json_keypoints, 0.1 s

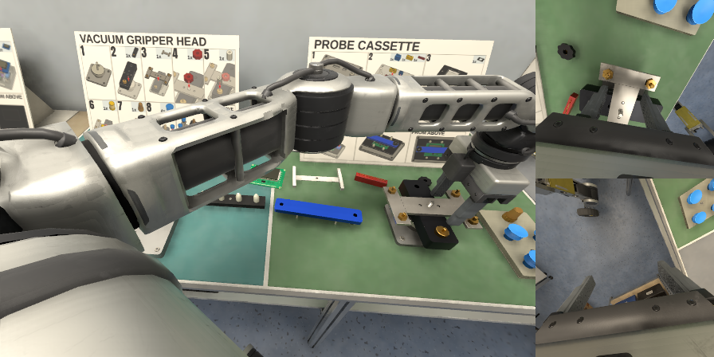R 350 -370 206, 0 0 -100, 97 24 0, 110. L 527 -64 76, 0 0 -100, -84 -54 0, 58. Base. Head 36 46. Camera 105 48 429, 56 41 -72, 59 -80 0
{"right": {"points": [350.3, -370.2, 326.2, 287.2, -384.9, 206.1, 413.6, -354.3, 206.4]}, "left": {"points": [526.7, -64.1, 196.0, 494.1, -85.3, 76.0, 559.3, -43.0, 76.0]}, "base": [0.0, 0.0, 0.000], "head": [0.635, 0.801]}

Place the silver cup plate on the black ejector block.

{"right": {"points": [350.4, -370.1, 326.3, 287.3, -384.9, 206.2, 413.7, -354.3, 206.4]}, "left": {"points": [526.9, -64.2, 200.0, 494.1, -85.3, 80.0, 559.4, -43.0, 79.9]}, "head": [0.633, 0.800]}
